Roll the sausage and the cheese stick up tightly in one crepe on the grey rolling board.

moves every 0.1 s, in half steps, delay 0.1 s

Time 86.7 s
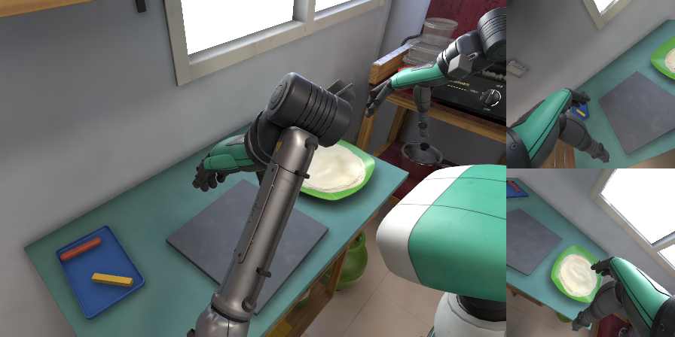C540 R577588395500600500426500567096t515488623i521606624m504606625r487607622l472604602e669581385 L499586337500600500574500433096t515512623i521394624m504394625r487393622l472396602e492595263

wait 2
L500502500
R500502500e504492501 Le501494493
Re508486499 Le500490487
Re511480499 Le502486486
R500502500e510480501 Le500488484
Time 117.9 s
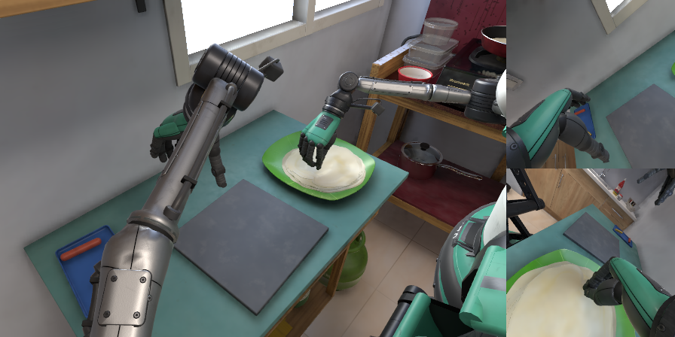C540 R547639420496600496433494426000t514543624i521550625m504549625r488551622l472553610e641589418 L478586355500600500574500433096t515512623i521394624m504394625r487393622l472396602e481557257

R499498501500508500500t501503499i500499499m500501500l500501500
R496498504501514499500t501495500i500504500m500506500r500505500l500505500
R494500505501518499500t501492500i500507500l500505500
R493500507501524499500t501495500i500505500m500505501r500505500l500504500
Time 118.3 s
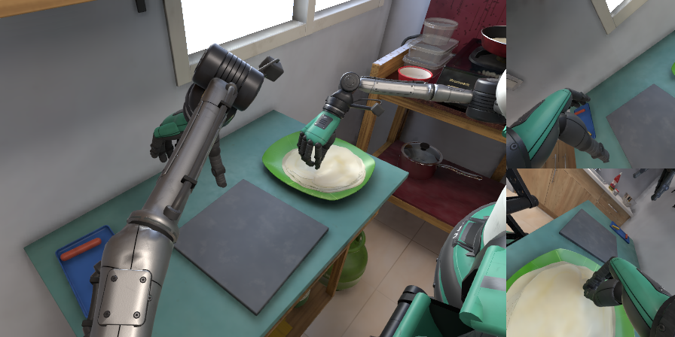C540 R546638421496600496429494430000t514542624i521550626m504552625r488553622l472555610e642589418 L478586355500600500574500433096t515512623i521394624m504394625r487393622l472396602e481557257

R491500508501528499500t500495500i500505499m500505501r500505500l500504500
R488500508500528497500i500505499l500504500
R487500509500528497500t500495500i500507500m500505500r500505500l500504500
R487500509501530499500m500504500r500504500l500505500
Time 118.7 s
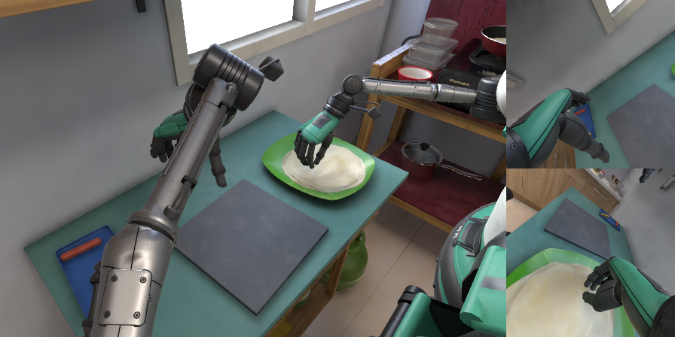C540 R544639422497600497417496445008t515535624i521557625m504559625r488559622l472561610e644588418 L479586355500600500574500433096t515512623i521394624m504394625r487393622l472396602e481557257

R490502509503530497500t500495500i500505500m500505500r500505500l500505500
R491502508503528497500t500495500i500504500m500504500r500504500l500505500
R490500509501528499500t500494500i500505500m500505500r500505500l500505500
R488502508501528499500i500504500m500504500r500504500l500504500
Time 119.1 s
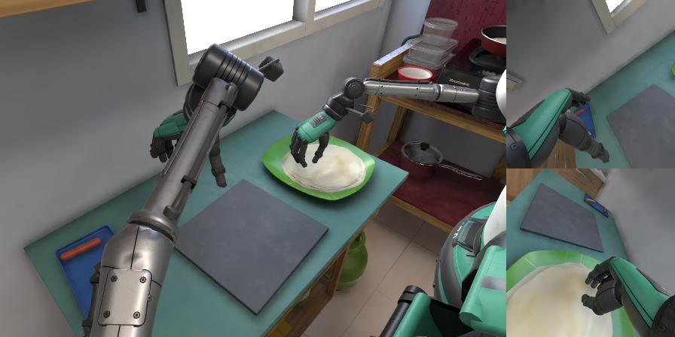C540 R541639424499600499407499464020t515530624i521564625m504564625r488565622l472567610e645587418 L478586355500600500574500433096t515512623i521394624m504394625r487393622l472396602e481557257

R488502508501524499500t501492500i500508500m500508500r500508500l500508500e500492503
R491506508501520499500t501488500i500512500m500512500r500511500l500512500
R494514505501516499500t500488500i500512500m500512500r500511500l500512499
R496518501500510500500r500508500
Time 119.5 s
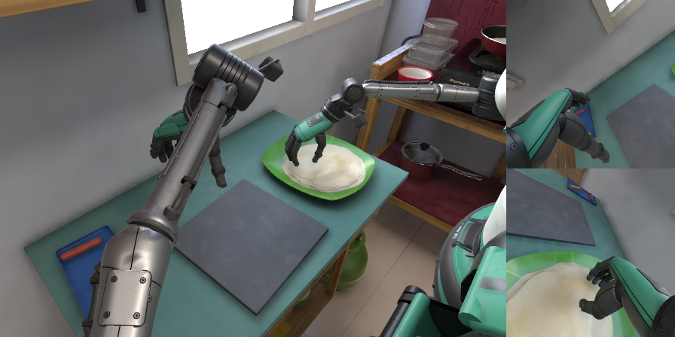C540 R539640427500600500402500482039t515520624i521574625m504574625r488574622l472577610e645586418 L478586355500600500574500433096t515512623i521394624m504394625r487393622l472396602e481557257

R499514501
R500510500
R501510499
R501508499
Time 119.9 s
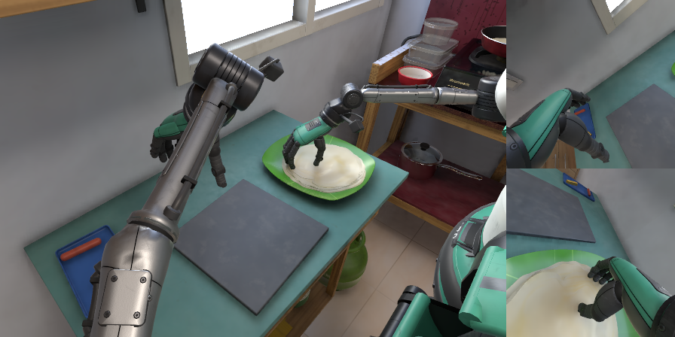C540 R538644427500600500401500487054t515513624i521581625m504581625r487582622l472584609e644587418 L478586355500600500574500433096t515512623i521394624m504394625r487393622l472396602e481557257

R501504501
hold
R501502501
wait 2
R503502500t500501500r500497500l500497500
R504502502501500499500t500506500i500497500m500498500r500494500l500494500
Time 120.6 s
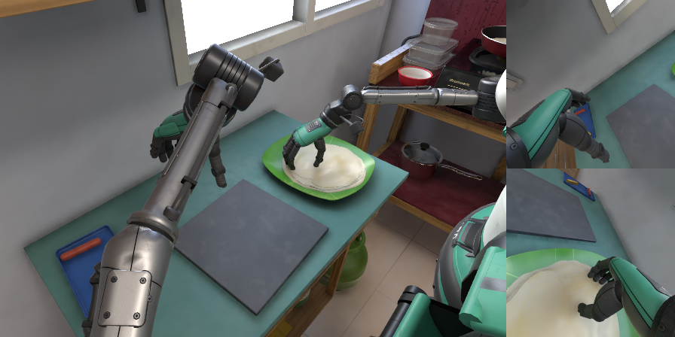C540 R539644427500600500401500487054t515513624i521581625m504581625r487582622l472584609e644588418 L478586355500600500574500433096t515512623i521394624m504394625r487393622l472396602e481557257

R505502503t501512499i500494500m500497500
R507502502t501515498i499492499m500495499
R506502500500500497500t501513498i499492499m500495499r500497500l501497500
R504502499t500510498i500493499m500494499r500495500l501495500
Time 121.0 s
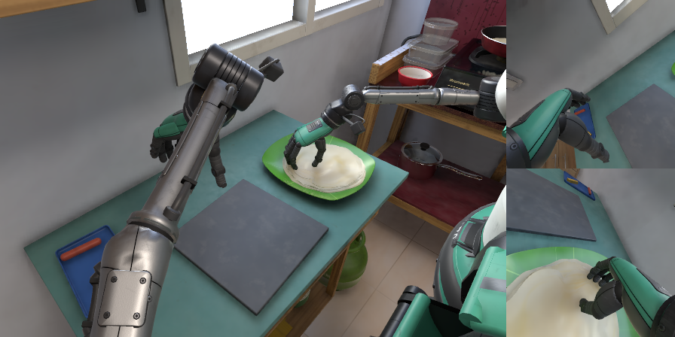C540 R540644427500600501401500487039t516523623i521576625m504579625r488576622l472578609e645587418 L478586355500600500574500433096t515512623i521394624m504394625r487393622l472396602e481557257

R504500499t500507499i500494500m500494500r500494500l500495500
R507500499t500505499i500495500m500495500r500495500l500495500
R506500500499500499500t500504500i500495500m500496500r500496500l500496500
R506500500500500497500t499492503i500499501m500498501
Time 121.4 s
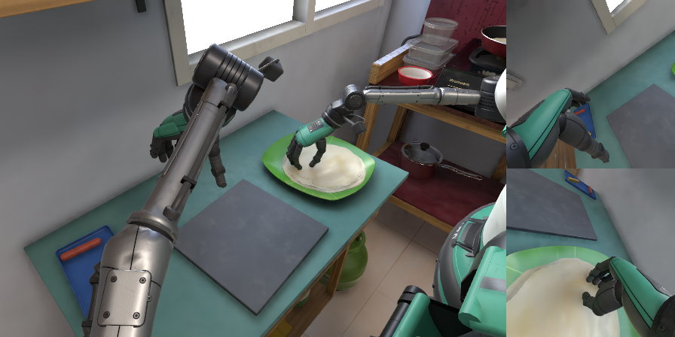C540 R541644427501600501401501487021t516534622i521569624m504572624r488570622l472572609e646587417 L478586355500600500574500433096t515512623i521394624m504394625r487393622l472396602e481557257

R506502500m500497501
R506502500t499496501m500500501r500497500l500497500
R506502500t500497500m500497500r500500499l500500501
Rm500497500r500501500l500501500
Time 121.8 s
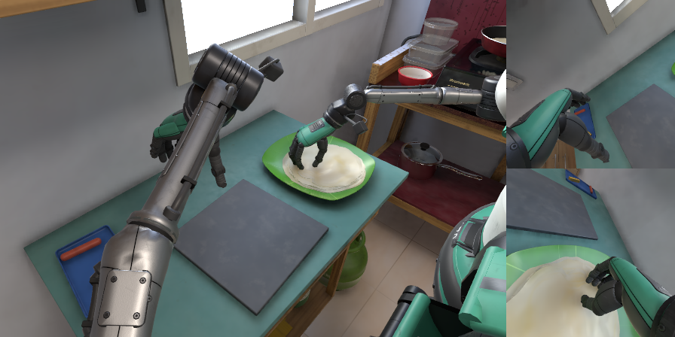C540 R542644427502600501401502487026t515528624i521568625m504570625r488567622l472569609e646587417 L478586355500600500574500433096t515512623i521394624m504394625r487393622l472396602e481557257

Ri501499500l500501500
Rm500498500
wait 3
R503504500i500499500r500496500l500497500
R506504500500500497500t501508499i499495499m500498500r500493500l500494500
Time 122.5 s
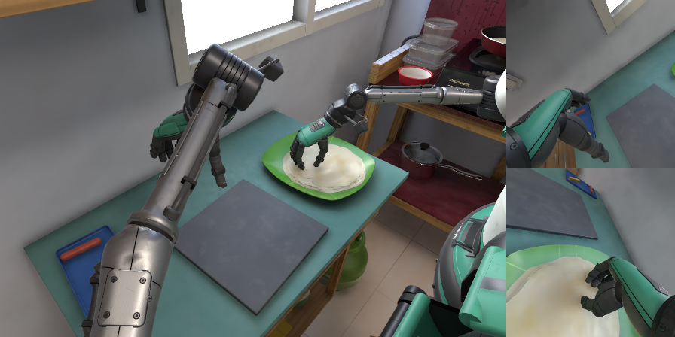C540 R542644427502600501401502487026t515526624i521568625m504566625r488568622l472570609e647587417 L478586355500600500574500433096t515512623i521394624m504394625r487393622l472396602e481557257

R507504502t502519495i499490497m500495498
R507504502500500497500t503528490i499484495m500492497l500496500
R506502500500500497500t502524489i500486495m500492497r500498500l500497500
R506500500500500497500t501511495i500492498m500494499r500497500l500497500
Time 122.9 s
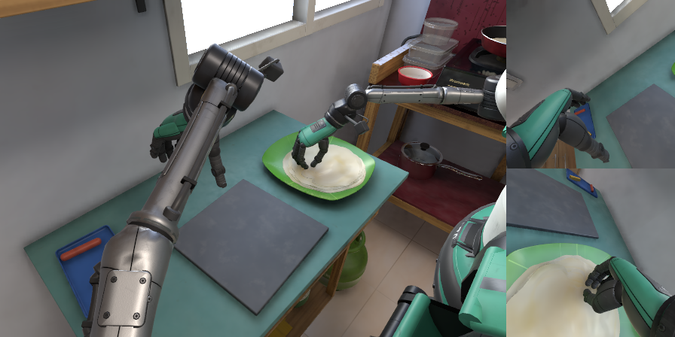C540 R543645427503600501401503487000t517544619i520557623m504562623r488561622l472564609e647587417 L478586355500600500574500433096t515512623i521394624m504394625r487393622l472396602e481557257

R506498500500500497500t498486507i501503503m500501503r500498500
Rt498488507m500501503r500497500l500497500
R504500502500500497500t499491505i500500502m500499502
R504502502t500502500i500499500m500499500r500495500l500496500
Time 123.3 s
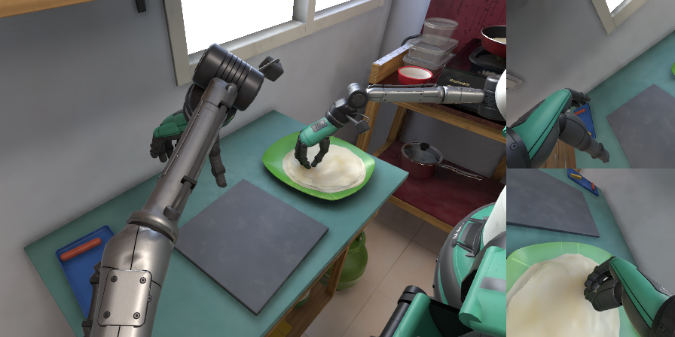C540 R544644427505600501401505487004t515539623i521558625m504558625r488559622l472560609e647586417 L478586355500600500574500433096t515512623i521394624m504394625r487393622l472396602e481557257

R506504500t502517494i499492497m500496498r500495500l500496500
R506504500500500497500t503527488i499485494m500493497l500496500
Rt503525487i499486494m500493497
hold
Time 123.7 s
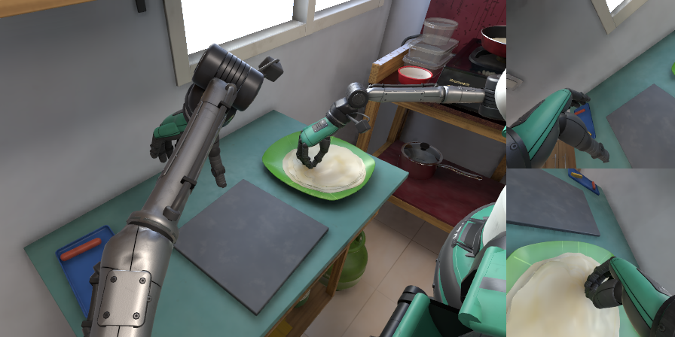C540 R545644428506600501401506487000t515547621i521555624m504554623r487553622l472555609e647586417 L478586355500600500574500433096t515512623i521394624m504394625r487393622l472396602e481557257

Rt500491504i500501501m500502502r500497500l501498500
Rt500493504i501498501m500499502r500494500l501495500
Rt500496504i500497501m500498502
Rt500501501i500495500m500496500
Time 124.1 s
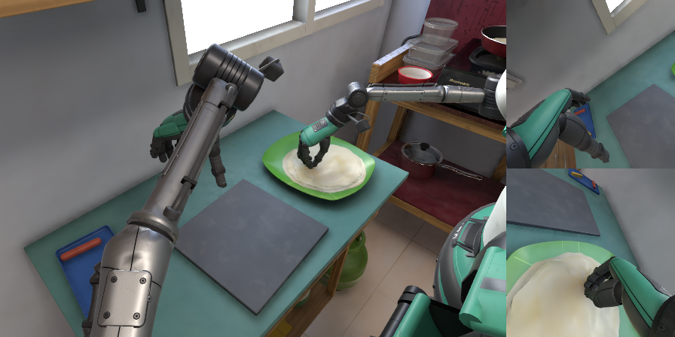C540 R545644428507600501401507487000t514543624i521555625m504553625r487549622l472551609e647586417 L478586355500600500574500433096t515512623i521394624m504394625r487393622l472396602e481557257

Rt501504500i500494499m500495500
Rt501505500i500493499m500495500l500499500
Rm500498499
Rt502517494i499489496m501494497
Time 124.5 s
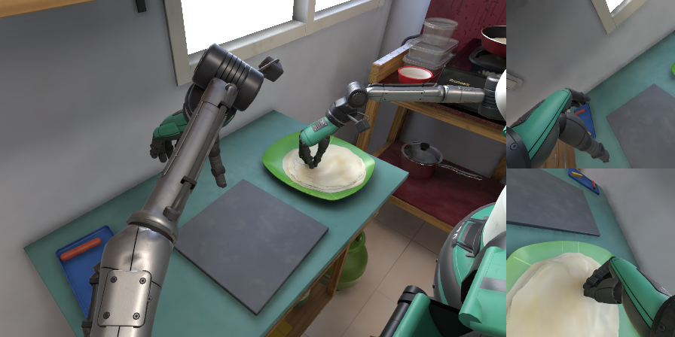C540 R545644428506600501401507487000t515542626i521552626m503549626r488547622l473549609e647586417 L478586355500600500574500433096t515512623i521394624m504394625r487393622l472396602e481557257

Rt503530487i498483493m501491496
Rt505535482i497480491m501489495
hold
Ri497480491
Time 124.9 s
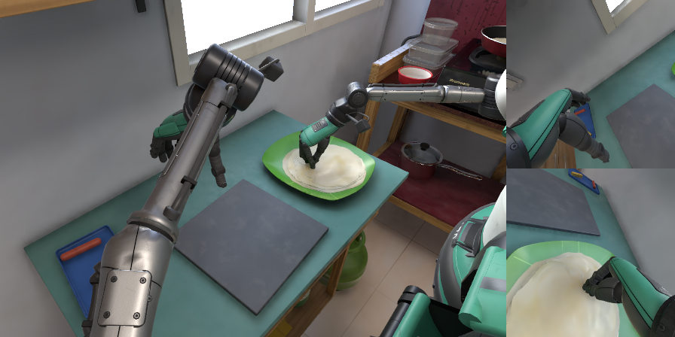C540 R545644428507600501401507487000t514550623i522549625m502547625r488547622l473549609e647586417 L478586355500600500574500433096t515512623i521394624m504394625r487393622l472396602e481557257

Rt505529485
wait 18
R500500500
R500498500
R500496500
R500492500
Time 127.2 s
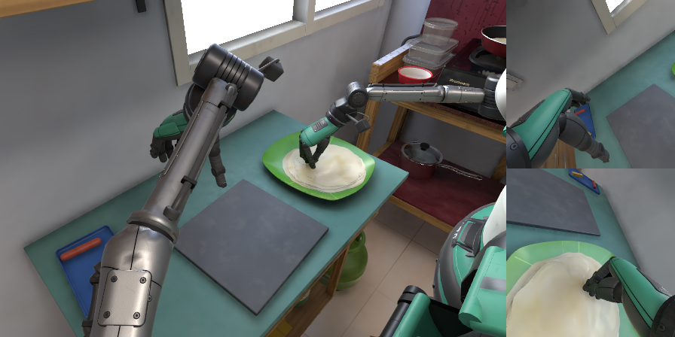C540 R545644428507600501401507487000t513552623i521549625m502547625r488547622l473549609e647586417 L478586355500600500574500433096t515512623i521394624m504394625r487393622l472396602e481557257

R499490499
R499488499t506528485
R500490500
R500490500
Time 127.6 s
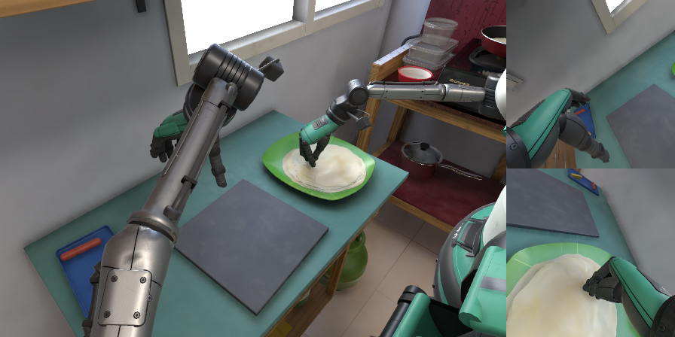C540 R545642427507600501401507487000t513552623i521549625m502547625r488547622l473549609e647586417 L478586355500600500574500433096t515512623i521394624m504394625r487393622l472396602e481557257

Rt502491501i500501500m502504500r500504500l500504500
R500494500
hold
Rt503510495i498490496m501498498
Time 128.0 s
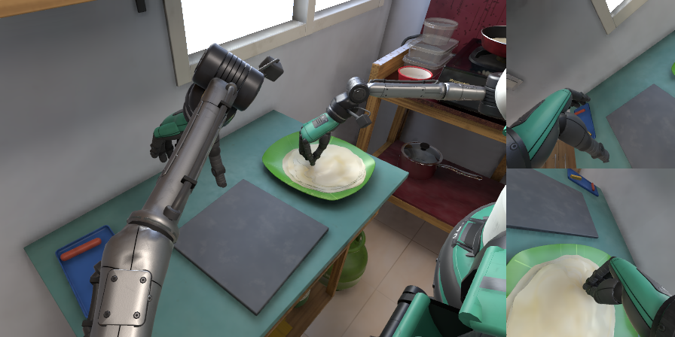C540 R545641428507600501401507487000t514549622i522551626m504548625r488550622l473552609e647585418 L478586355500600500574500433096t515512623i521394624m504394625r487393622l472396602e481557257

Rt504522489i498484493m501495497
Rt504523488i498483492m500494497
Rt505520490i500484493m500494497
Rt505516493i501486495m501495498
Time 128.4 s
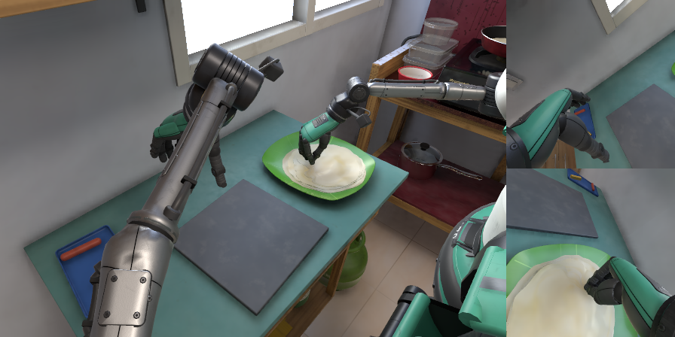C540 R545641428507600501401507487000t512550622i519551625m503549624r488551622l473553609e647585418 L478586355500600500574500433096t515512623i521394624m504394625r487393622l472396602e481557257

Rt505513494i501489495m502496498
Rt505509497i502491497m502497499
Rt503505499i500494498m501498499
Rt503505498
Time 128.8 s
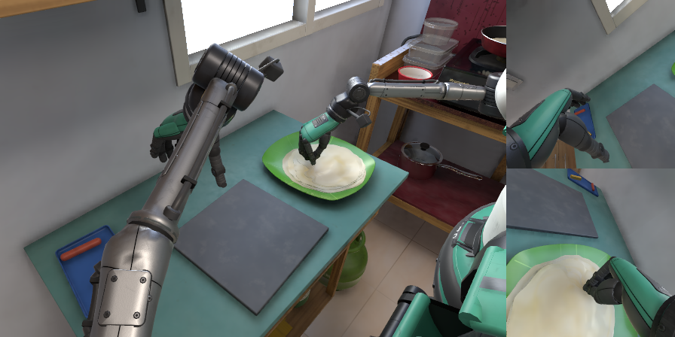C540 R545641428507600501401507487000t513550622i521549625m504550625r488551622l473553609e647585418 L478586355500600500574500433096t515512623i521394624m504394625r487393622l472396602e481557257

Rt501495501i499500499m500501500
Rt501496501i499499499m500500499
Rt502504498i499494497m500498499
Rt503510496i499492496m500497498
Rt503507497i499494497m501498499
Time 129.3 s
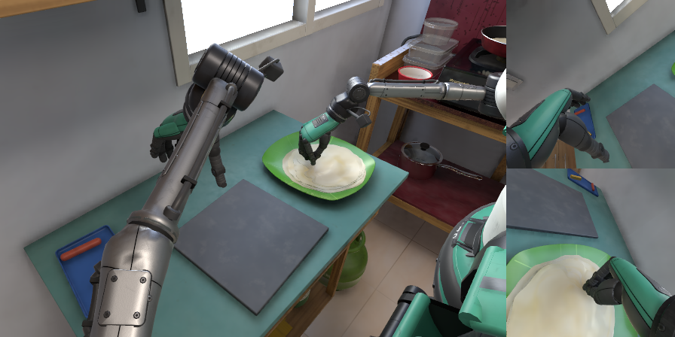C540 R545641428507600501401507487000t513549622i522550625m504549625r488551622l473553609e647585418 L478586355500600500574500433096t515512623i521394624m504394625r487393622l472396602e481557257

Rt503505498i499496498m501498499
hold
Rt502506498i498495498
hold
hold
Rt503505498i499496498
Rt503506498i499495498
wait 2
Rt503505498i499496498
Rt503504498m500498499
hold
Rt503506498i499495498
Rt503509497i499494497m501497498
Rt503508497
Rt503505498i499496498m501498499
hold
Rt503507498i499495498
Rt503508497i499494497m500497498
Rt503507498i499495498m500497499
Rt503503499i500497499m501498499
Rt503502499
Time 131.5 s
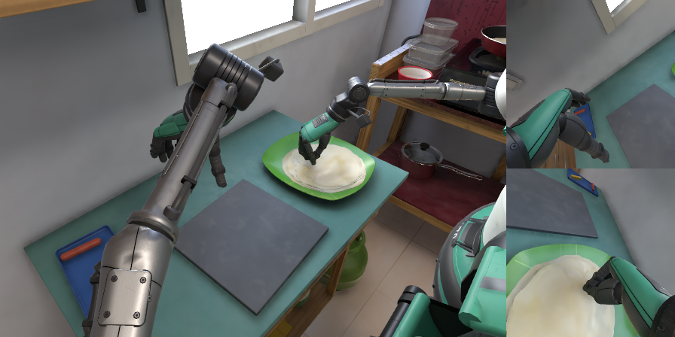C540 R545641428507600501401507487000t513550622i521549625m503550625r488551622l473553609e647585418 L478586355500600500574500433096t515512623i521394624m504394625r487393622l472396602e481557257

Rt502498500i500499499m501499499
Rt502500500i499498499
Rt503506498i499495498m500498499
Rt503509497i499494497m500497498
Rt503505498i499496498m500498499
Rt502502500i499498499
Rt502501500m501499500
hold
Rt502497501i499500500m501500500
hold
Rt502499500i499499499
Rt502503499i499496498m500498499
Rt503505498i499495498
R500496500t503503499i499497499
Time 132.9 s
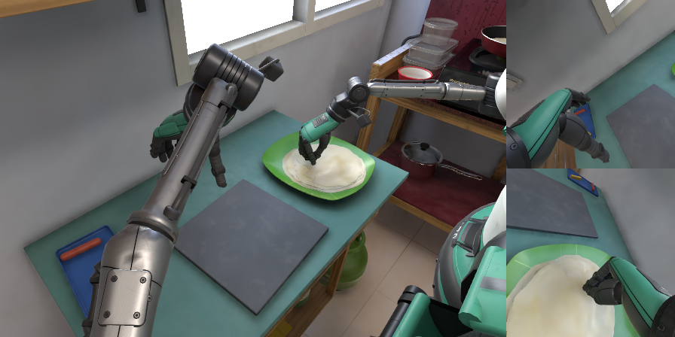C540 R545641428507600501401507487000t513549622i521549625m504550625r488551622l473553609e647585418 L478586355500600500574500433096t515512623i521394624m504394625r487393622l472396602e481557257

R500492500t503502500i499498499
R500488500
R500486500t503503499i499497499
R500486500t502498501i500499500m500500499
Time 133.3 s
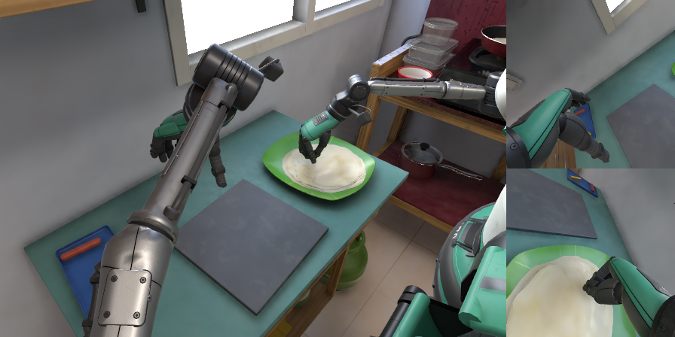C540 R545639428507600501401507487000t513549622i521549625m504550625r488551622l473553609e647585418 L478586355500600500574500433096t515512623i521394624m504394625r487393622l472396602e481557257

R500488500t503500500i500498499m501499499
R500488500t503505498i499495498m501497499
R500486500t502501500i499497499m501498500
R501490499m500498499
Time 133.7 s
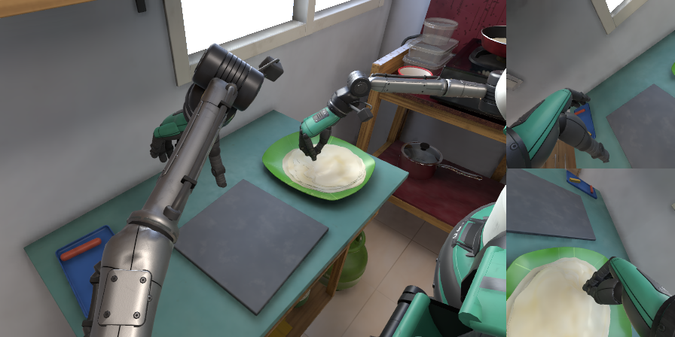C540 R545637428507600501401507487000t513549622i521549625m504550625r488551622l473553609e647584418 L478586355500600500574500433096t515512623i521394624m504394625r487393622l472396602e481557257

Rt502497501i499500500m500499499
R500500500t502498500i499499499
Rt503503499i499496498m501498499
Rt503509496i499493497m501496498
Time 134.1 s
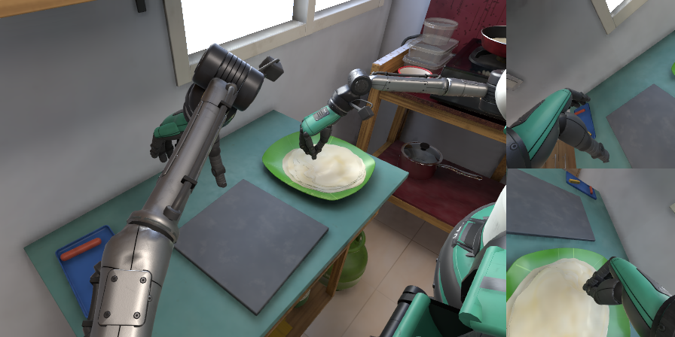C540 R545636428507600501401507487000t513549622i521549625m504550625r488551622l473553609e648584418 L478586355500600500574500433096t515512623i521394624m504394625r487393622l472396602e481557257

Rt503505498i499496498m501497498
Rt503503499i499498499m500498499
Rt503505499i499497499
Rt503505498i499496498
Rt503504499i499497499
Rt503503499
Rt503505498i500496498m501497498
Rt503507497i499495497
Rt504510496i499493497m501495498
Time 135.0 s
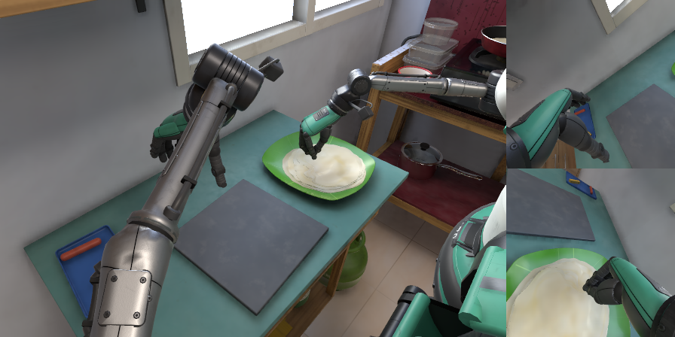C540 R545636428507600501401507487000t513550622i521549625m504551625r488551622l473553609e647584418 L478586355500600500574500433096t515512623i521394624m504394625r487393622l472396602e481557257

Rt505519490i498488494m501492496
Rt505519490m501492496
Rt505515493i499490496m501493497
Rt506517492i501489495m501492496
Rt506515493i501490496m501492496
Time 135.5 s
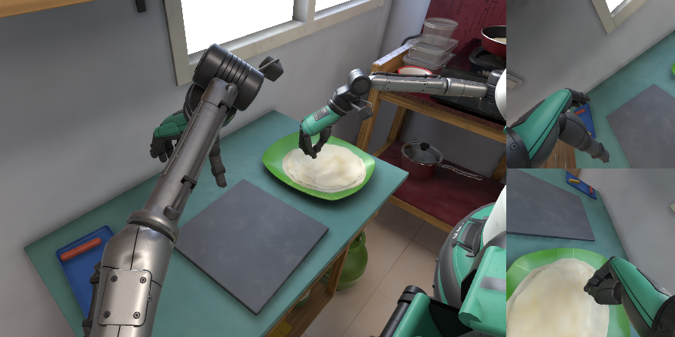C540 R545636428507600501401507487000t511551622i519548624m503552626r488551622l473553609e647584418 L478586355500600500574500433096t515512623i521394624m504394625r487393622l472396602e481557257

Rt505512495i500492497m501494497
Rm502494497
Rt504509496i499493497m502495497
Rt504506497i499494497m501495498
Rt504509496i499493497
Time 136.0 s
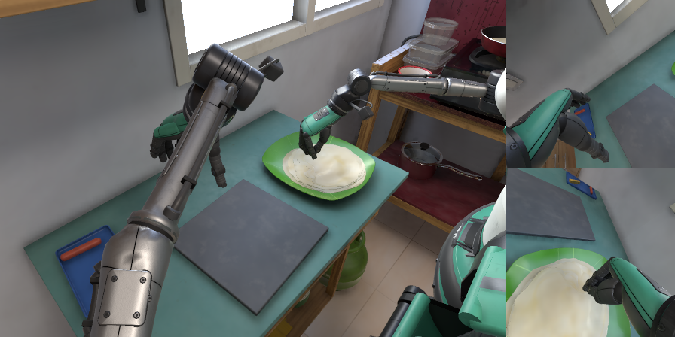C540 R545636428507600501401507487000t513551622i521548625m504552626r488551622l473553609e647584418 L478586355500600500574500433096t515512623i521394624m504394625r487393622l472396602e481557257

Rt504515492i499490495m501493496
Rm501493496
Rt504516492
Rt505520489i497488494m501491495
Rm501491496
hold
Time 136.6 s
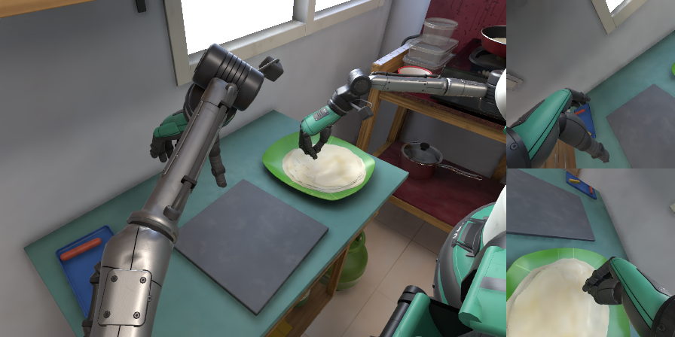C540 R545636428507600501401507487000t513552621i521547624m503551625r488551622l473553609e647584418 L478586355500600500574500433096t515512623i521394624m504394625r487393622l472396602e481557257

Rt506519490m502491496
Rt506517492i500489495m503492496
hold
Rm502491496
Rt505516491m501491496
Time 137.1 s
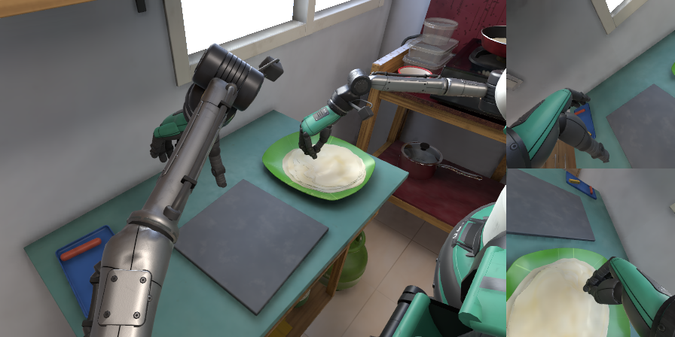C540 R545636428507600501401507487000t513552621i521547624m504552626r488551622l473553609e647584418 L478586355500600500574500433096t515512623i521394624m504394625r487393622l472396602e481557257

Rt505516492i499490495
hold
Rt505517491i498489495
Ri498490495
Ri499489495
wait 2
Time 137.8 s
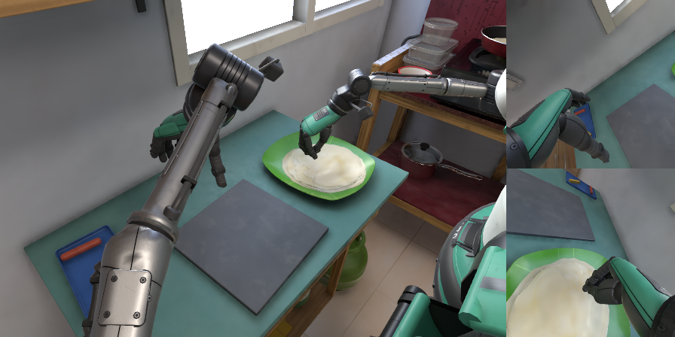C540 R545636428507600501401507487000t514552621i522546624m504552626r488551622l473553609e647584418 L478586355500600500574500433096t515512623i521394624m504394625r487393622l472396602e481557257

Rt504516492i497491496
Rt504515492
Rt504514493
Rt504514493i498491496m501492496
Rt504514493
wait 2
Rt505515493i499490496
Rt505515492i499490495
Rt504512494i499492496m500492496
Rt503511495
Rt504516492i498490496m501491496
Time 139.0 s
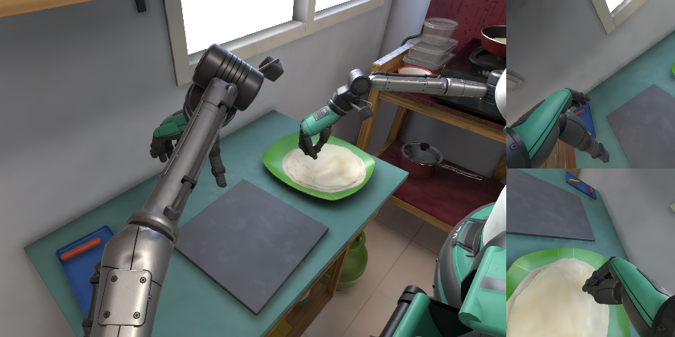C540 R545636428507600501401507487000t514552621i522547624m504552626r488551622l473553609e647584418 L478586355500600500574500433096t515512623i521394624m504394625r487393622l472396602e481557257

hold
Rt503511495i497493497m501493497
Rt501498501i497500500m500497499
Rt502497501
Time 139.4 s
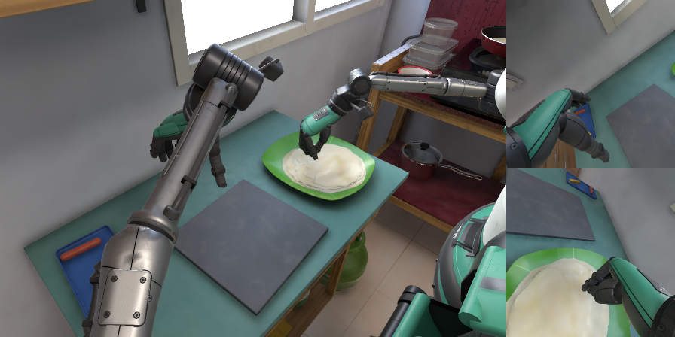C540 R545636428507600501401507487000t514552621i523547625m504552626r488551622l473553609e647584418 L478586355500600500574500433096t515512623i521394624m504394625r487393622l472396602e481557257

Rt502496502i499500500
Rt503498501
Rt503500500i499498499m501497498
Rt503502500m501496498
Rt504508496i499494497m501494497
Rt504512495i499492497m501493497
Rt504510495i499493497
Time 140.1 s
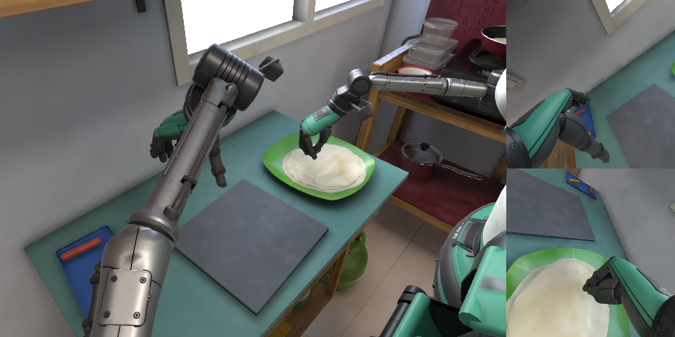C540 R545636428507600501401507487000t513551622i521548625m503552626r488551622l473553609e647584418 L478586355500600500574500433096t515512623i521394624m504394625r487393622l472396602e481557257

hold
Rt502496502i499501500m501497499
Rt503499501i499500500
Rt503499501
Rt503498501i500501500
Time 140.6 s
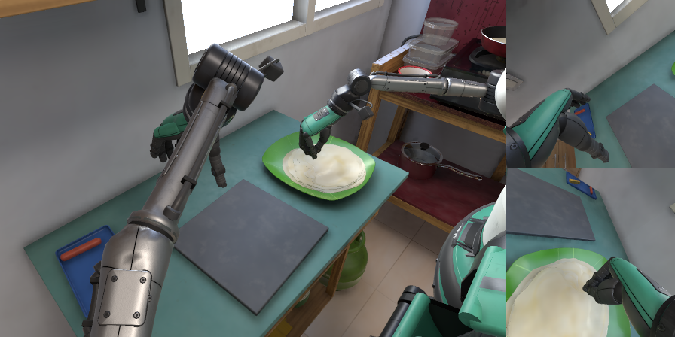C540 R545636428507600501401507487000t513550622i521548625m503552626r488551622l473553609e647584418 L478586355500600500574500433096t515512623i521394624m504394625r487393622l472396602e481557257

Rt503500500i500499499m500497498
Rt503498501i500500499
Rt503496501i500501500m500498498
Rt503498501i499500500
Rt503501500i499499499m501497498
Rt504505498i499497498m501496498
Rt504507498i499496498m501495498
Rt504505498
Rt504503499i500498499m501496498
Rt504502499i500499499
hold
Rt503504499i499498499
Rt504506498i499497498m501495497
hold
Rt504504499i500498499m501496498
Rt504505498i500497498
hold
Rm500495498
Rt503507498m500495497
Rt503506498
Rt503503499i499499499m501496498
Rt503502499
Rt503503499
Rt504506498i499497498
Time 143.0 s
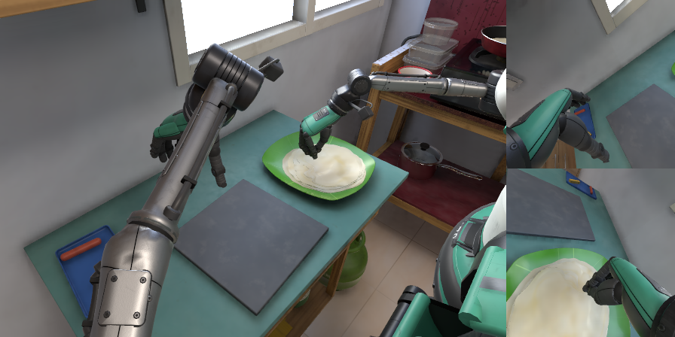C540 R545636428507600501401507487000t513550622i521547624m504552626r488551622l473553609e647584418 L478586355500600500574500433096t515512623i521394624m504394625r487393622l472396602e481557257

Rm501495497
Ri500497499
Rt504505499i500498499m500495498
Rt504506498i499497498
Rt503502499i499499499m500496498
Rt503496501i500502500m501498498
Rt503499501i500501500m501497498
Rt504506498i500497498m501495497
Rt504509497i499496498
Rt504505499i499498499m501495498
hold
Rt504500500i500500499m501496498
R500498497500498500500t503497501i500504501m501497498
R496500493500496500500t503495502m500499499r500502500l500502500
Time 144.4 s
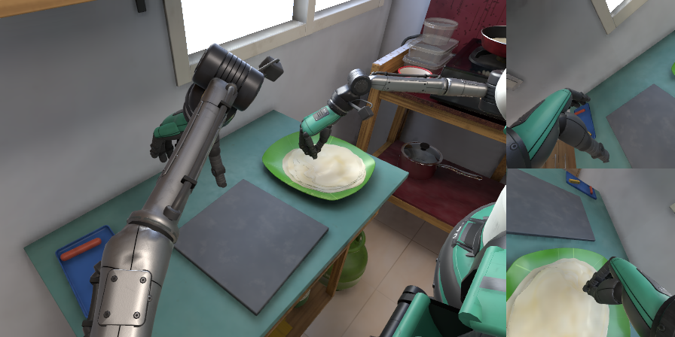C540 R545636428507600501401507487000t512550622i521547624m504552627r488551622l473553609e647584418 L478586355500600500574500433096t515512623i521394624m504394625r487393622l472396602e481557257

R492500488499492501500t503494502i500505501
R488500481499488501500t503487502i500510501m500507500r500507500l500506500
R486500475500484503500t503492502i500507502m501500499r500501500l500501500
R485500471500482503500t503486503i500509501m500505500r500505500l500505500
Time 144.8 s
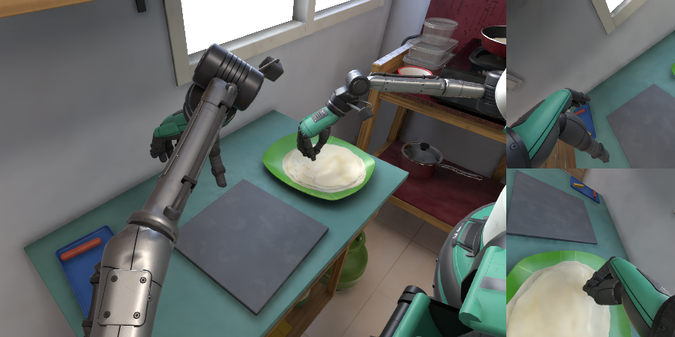C540 R543636425506600501402506481000t512549622i521548625m503554626r488554622l473556609e646585418 L478586355500600500574500433096t515512623i521394624m504394625r487393622l472396602e481557257

R483500469497480503500t504491503i500506501m500500499r500501500l500502500
R483500469497478503500t502491500i500507499m500506499r500507500l500507500
R485500474498478504500t500498500i500502500m500501500r500501500l500501500
R486498475500478503500t500494500i500506500m500506500r500506500l500506500
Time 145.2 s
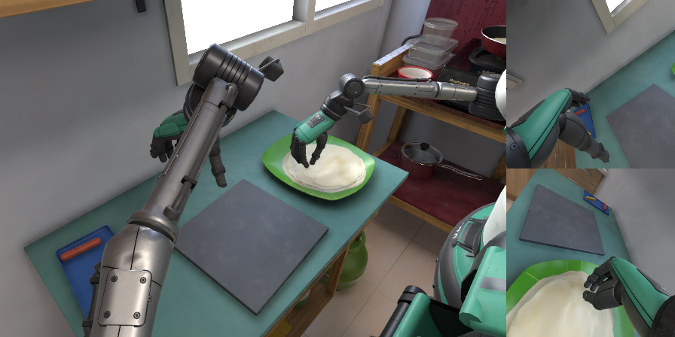C540 R540636419504600501406504467006t515536625i521557625m504558625r487558622l472560609e642587418 L478586355500600500574500433096t515512623i521394624m504394625r487393622l472396602e481557257

R489500475499480501500t500498500i500503500m500502500r500502500l500502500e483500502
R489500478497480503500t500493500i500508500m500507500r500508500l500508500
R490502482498480504500t500498500i500502500m500501500r500502500l500501500
R490502482498478504500t500494500i500506500m500506500r500506500l500506500
